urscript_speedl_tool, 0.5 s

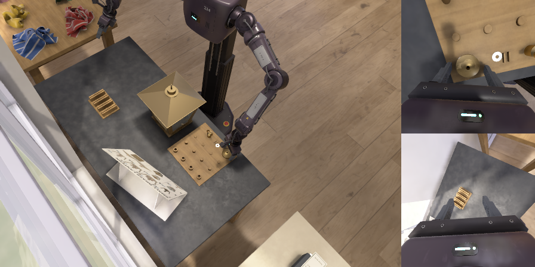R -445 1331 1316, -43 88 -18, 24 31 92, 69. L 270 1707 805, -16 99 -6, -38 -1 93, 77. Base. Camera 1725, 6 88 48, 100 -7 0

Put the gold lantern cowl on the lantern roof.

speedl(in_tool([0.000, 0.000, 0.000, 0.00, 0.00, 0.00]), a=5) # right
rq_move(96) # right
speedl(in_tool([-0.003, 0.001, 0.005, 0.00, 0.00, 0.00]), a=5) # left
rq_move(152) # left
set_base([0.000, 0.000, 0.000])
